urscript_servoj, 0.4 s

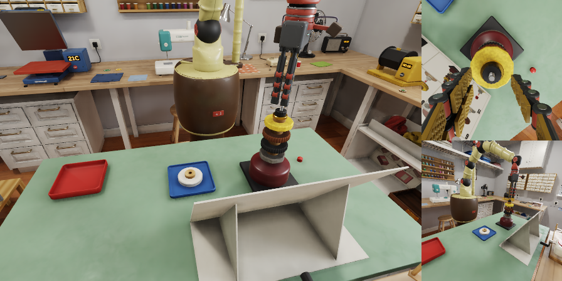R joints 0 22 17 77 0 63 140, 684 0 312, 0 0 -100, -64 77 0, 54. Torso joints 255. Base. Camera 1150 -380 547, -77 28 -57, 33 94 0
servoj([0.0017, 0.3880, 0.2991, 1.3454, -0.0001, 1.1044, 2.4424])
rq_move(151)
set_torso([0.255])
set_base([0.000, 0.000, 0.0000])

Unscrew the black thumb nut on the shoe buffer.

servoj([0.0008, 0.3920, 0.3041, 1.3475, 0.0013, 1.0946, 2.4434])
set_base([0.000, 0.000, -0.0001])
